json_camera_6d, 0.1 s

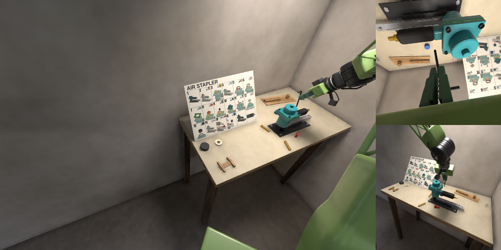R 581 -140 846, -30 25 92, -84 39 -38, 5. Base. Head 23 45. Camera 692, 0 -71 -71
{"arm": {"position": [0.581, -0.140, 0.846], "rotation": [0.453, 0.886, -0.097, -0.839, 0.386, -0.384], "gripper": 0.005}, "base": [0.000, 0.000, 0.000], "head": [0.408, 0.784]}

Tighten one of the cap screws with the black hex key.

{"arm": {"position": [0.555, -0.146, 0.839], "rotation": [0.409, 0.910, 0.060, -0.827, 0.398, -0.397], "gripper": 0.000}, "base": [0.000, 0.000, 0.000], "head": [0.407, 0.784]}
